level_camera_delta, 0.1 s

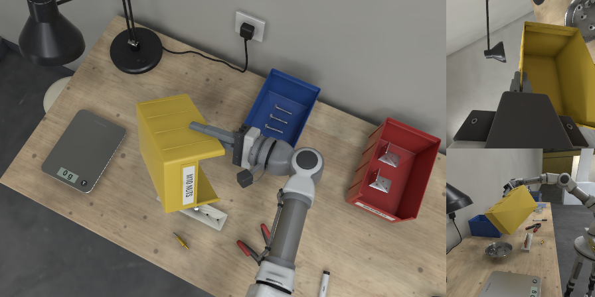R -57 726 286, -89 20 41, -6 84 -54, 3. Camera 1035, 0 95 32, 100 0 0

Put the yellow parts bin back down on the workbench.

R520468483506503482498
